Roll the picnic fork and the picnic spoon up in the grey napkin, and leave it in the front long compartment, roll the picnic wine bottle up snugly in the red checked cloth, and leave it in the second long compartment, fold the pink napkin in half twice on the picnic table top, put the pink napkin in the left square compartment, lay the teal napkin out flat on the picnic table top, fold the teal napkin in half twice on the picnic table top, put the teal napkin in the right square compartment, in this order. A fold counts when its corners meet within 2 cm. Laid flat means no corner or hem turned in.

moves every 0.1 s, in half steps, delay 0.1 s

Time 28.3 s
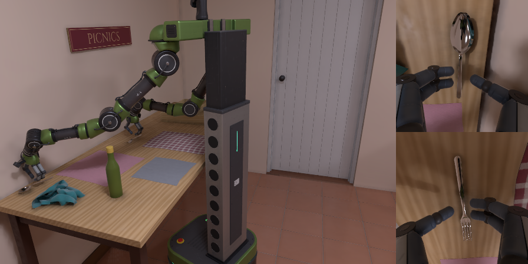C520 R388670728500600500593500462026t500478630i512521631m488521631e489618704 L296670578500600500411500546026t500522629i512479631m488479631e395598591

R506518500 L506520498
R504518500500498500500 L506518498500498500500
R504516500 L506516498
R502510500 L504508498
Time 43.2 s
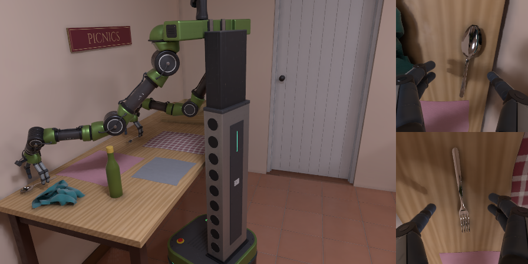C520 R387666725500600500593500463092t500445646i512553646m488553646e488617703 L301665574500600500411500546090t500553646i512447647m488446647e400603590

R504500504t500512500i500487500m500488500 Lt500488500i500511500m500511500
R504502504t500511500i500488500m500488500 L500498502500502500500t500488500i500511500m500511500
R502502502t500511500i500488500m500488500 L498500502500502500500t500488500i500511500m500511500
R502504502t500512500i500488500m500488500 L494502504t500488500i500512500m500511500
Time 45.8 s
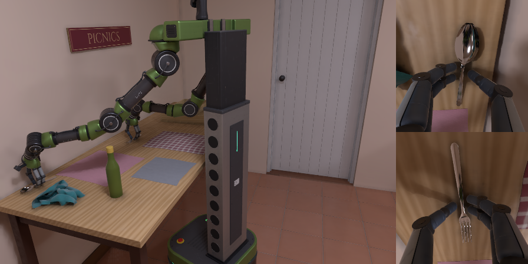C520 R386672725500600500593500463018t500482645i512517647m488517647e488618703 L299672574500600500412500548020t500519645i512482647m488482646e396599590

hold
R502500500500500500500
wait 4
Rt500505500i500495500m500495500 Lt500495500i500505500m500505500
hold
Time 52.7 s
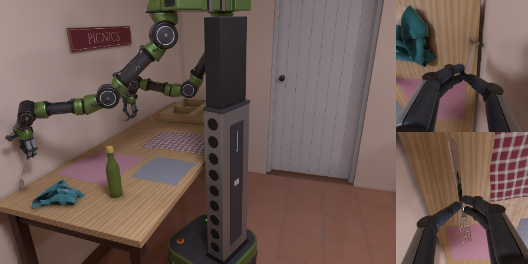C520 R386635724500600500593500463002t500490645i512509646m488509646e488587702 L298635574500600500412500548000t500504644i512496646m488495645e397570590

L498510498i500504498
L498510498500498502500t500496498
L498508498i500505498m500504499
L500510498t500495498
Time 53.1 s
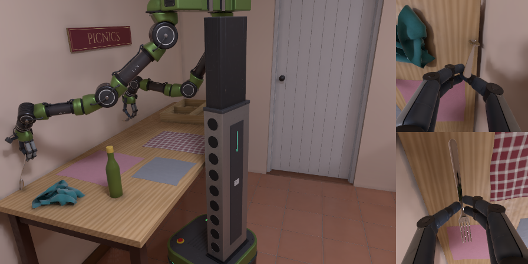C520 R386635724500600500593500463002t500490645i512509646m488509646e488587702 L297638574500600500412500547000t500504644i512497646m488496646e396568590

L500510496
L500512496m500504498
L500510496t500494498i500505498
L500512498
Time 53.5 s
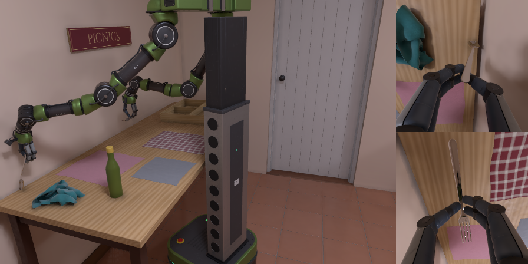C520 R386635724500600500593500463002t500490645i512509646m488509646e488587702 L297640573500600500412499547000t500504644i512497646m488496646e394567589

L500510498t500494497m500504498
L500508498t500494497i500506497m500505498
L502506498
Lt500494497
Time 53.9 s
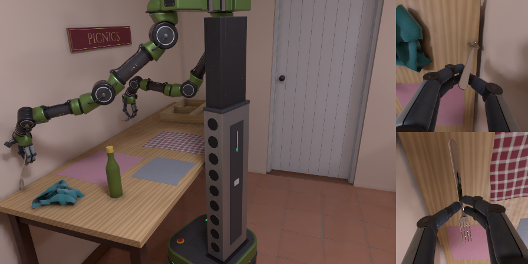C520 R386635724500600500593500463002t500490645i512509646m488509646e488587702 L296642573500600500412499547000t500504644i512497646m488496646e393565588

hold
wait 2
Ri500493498m500492497 L506496504
L508498506
L510498510
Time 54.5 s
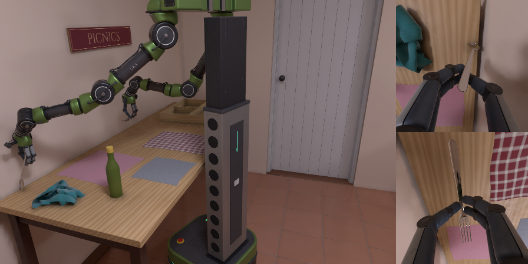C520 R386635724500600500593500463003t500490645i512509646m488509646e488587702 L296642573499600500412499547000t500503644i512497646m488496646e393565589

L510500514
L512500518
L514502522
L516502524
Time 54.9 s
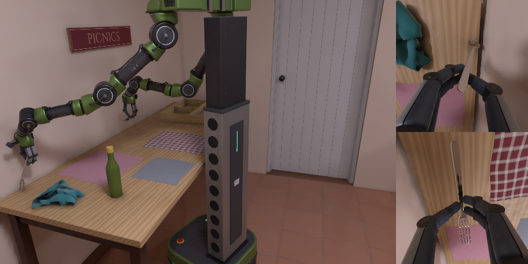C520 R386635724500600500593500463002t500490645i512509647m488509646e488587702 L297643575499600500412499547000t500503644i512497646m488496646e395568590

L516504524
L514504522
L516506522500500498500
L514506522
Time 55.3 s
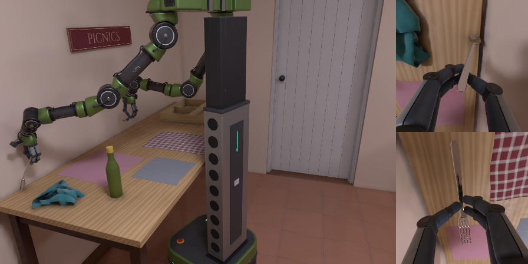C520 R386635724500600500593500463002t500490645i512509647m488509646e488587702 L299644579499600500412499547000t500503644i512497646m488496646e398571592

L514508522
L514508522
L514510522
L512510522
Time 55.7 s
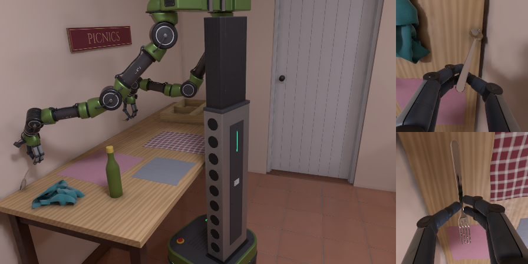C520 R386635724500600500593500463002t500490645i512509647m488509646e488587702 L301646582500600500412500547000t500503644i512497646m488496646e400574594

L512512522
L514514520
Ri500492496m500493497 L512512520
L512512518
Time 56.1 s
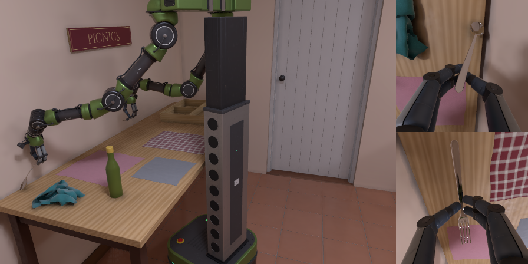C520 R386635724500600500593500463002t500490645i512509647m488509646e488587702 L303648586500600500412500547000t500503644i512497646m488496646e402576596

L512512518
L514514518
L512514520
L512516520
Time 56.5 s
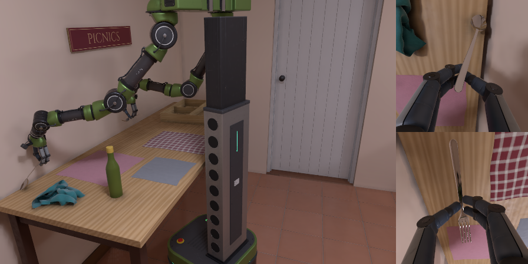C520 R386635724500600500593500463002t500490645i512509646m488509646e488587702 L304651589500600500412500547000t500503644i512497646m488496646e403578598

L512518518
L514520516
L514520516
L512520516
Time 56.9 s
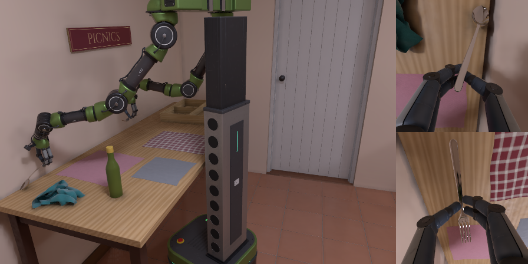C520 R386635724500600500593500463002t500490645i512509646m488509646e488587702 L306654592500600500412500547000t500503644i512497646m488496646e405579599

L508518514
L508514512
L508512510
L508508508
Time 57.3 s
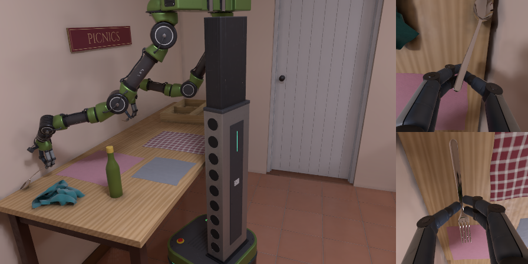C520 R386635724500600500593500463002t500490645i512509646m488509646e488587702 L307658594500600500412500547000t500503644i512497646m488496646e405580600

L506506506
hold
L504500502
hold
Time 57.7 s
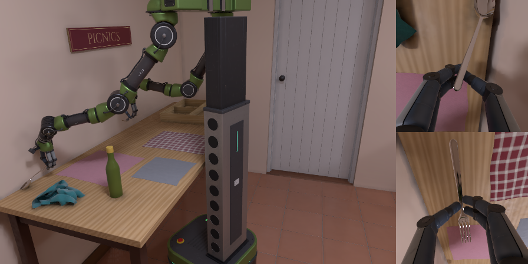C520 R386635724500600500593500463002t500490645i512509646m488509646e488587702 L307659595500600500412500547000t500503644i512497646m488496646e405580600

L504498500
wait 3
L504496500500504500500
L504498500500506502500
L506498500500510502500
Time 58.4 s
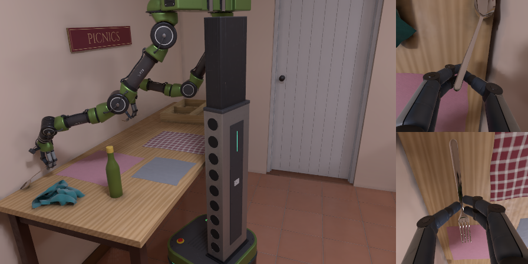C520 R386635724500600500593500463002t500490645i512509646m488509646e488587702 L307659595500600500412500548000t500503644i512497646m488496646e405580600

L508498498500512500500
L510498496500514500500
L510500494500518500500
L512502494500520500500
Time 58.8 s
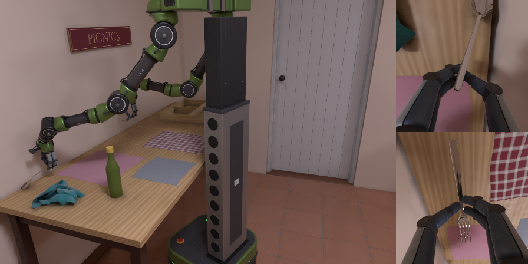C520 R386635724500600500593500463002t500490645i512509646m488509646e488587702 L308660594500600500416500554000t500503644i512497646m488496646e405580599

L512504494500520502500
L512506494500520500500
L514508492500518500500
L514506490500518500500
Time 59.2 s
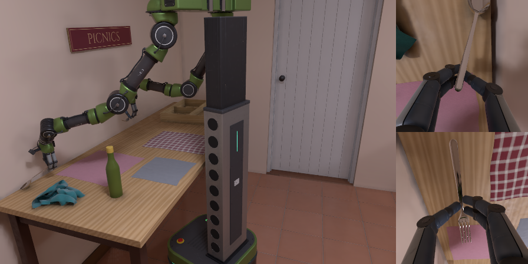C520 R386635724500600500593500463002t500490645i512509646m488509646e488587702 L310661593500600500423500563000t500503644i512497646m488496646e405579598

L514508490502520500500
L514508490500520500500
L514510492500520500500
L514512492500520502500
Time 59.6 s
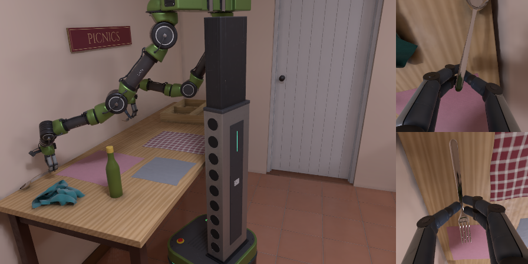C520 R386635724500600500593500463002t500490645i512509646m488509646e488587702 L311663591500600500430500572000t500503644i512497646m488496646e404578596

L516512490500520502500
L516514486500520500500
L516516484500520500500
L518518482500518500500
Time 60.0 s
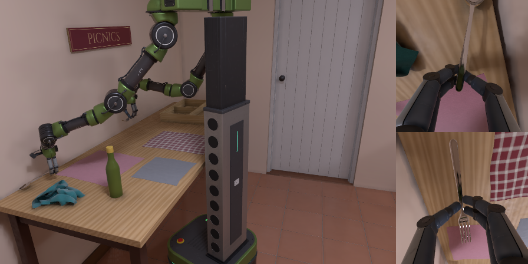C520 R386635724500600500593500463002t500490645i512509646m488509646e488587702 L313666589500600500439500579000t500503644i512497646m488496646e402576594

L520520482500518500500
L518520480500518500500
L516520482500516500500
L514516484500514500500
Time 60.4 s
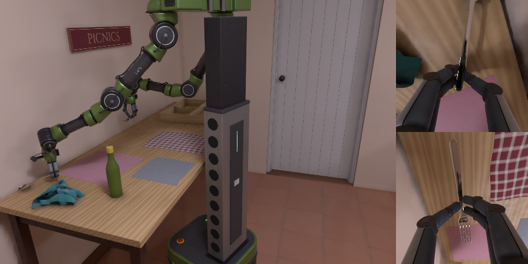C520 R386635724500600500593500463002t500490645i512509646m488509646e488587702 L316670586500600500448500585000t500503644i512497646m488496646e398571591

L514508488500510500500e446432477
L512500492e460446482
Le478470490
hold
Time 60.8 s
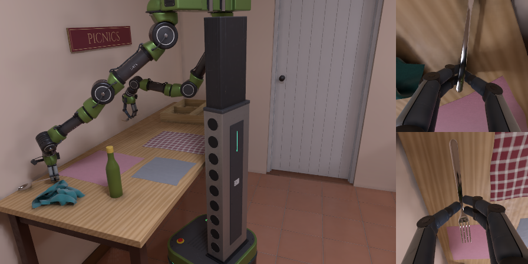C520 R386635724500600500593500463002t500490645i512509646m488509646e488587702 L317672584500600500452500588000t500503644i512497646m488496646e391562588

hold
L506494502
hold
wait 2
Lt500499499i500501499m500500499
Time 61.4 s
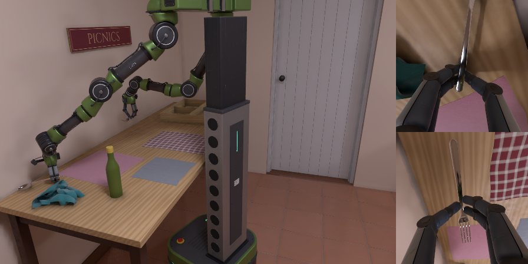C520 R386635724500600500593500463002t500490645i512509646m488509646e488587702 L317672584500600500453500588000t500503644i512497646m488496646e390562588

Lt500509500i500491500m500491500
Lt500516502i500485501m500486501
Lt500515502i500485501m500486501
Li500490501
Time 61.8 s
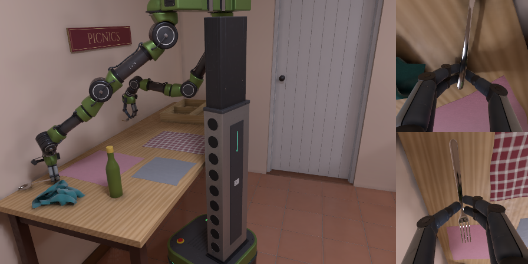C520 R386635724500600500593500463002t500490645i512509646m488509646e488587702 L317672584500600500453500588014t500516645i512485646m488485646e391562588

Lt500504500
hold
hold
hold
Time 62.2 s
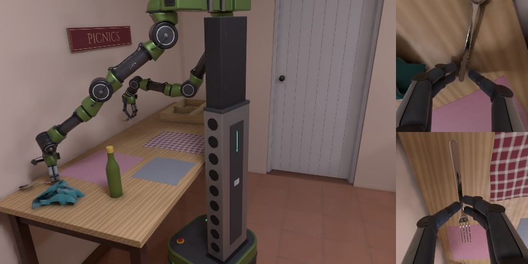C520 R386635724500600500593500463002t500490645i512509646m488509646e488587702 L317672584500600500453500588022t500520645i512481647m488481646e391562588

hold
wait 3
L504488502e486480496
L502482502e474462494
Le476464494
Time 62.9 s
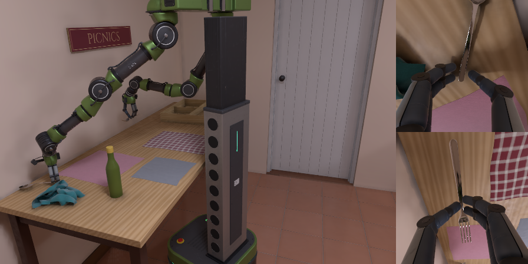C520 R386635724500600500593500463002t500490645i512509646m488509646e488587702 L317671584500600500453500588022t500520645i512481647m488481646e389559587

hold
hold
hold
hold
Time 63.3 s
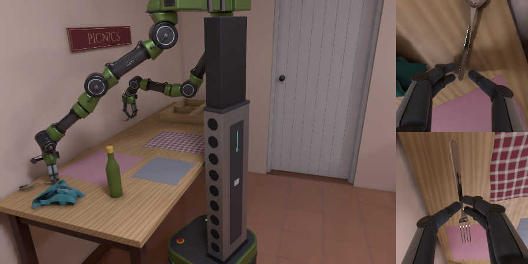C520 R386635724500600500593500463002t500490645i512509646m488509646e488587702 L317670584500600500453500588022t500520645i512481647m488481646e387556587

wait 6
Ri500493498m500492497 Le502506500
Le502506500
Le502506500
Le502506500
Le502506500
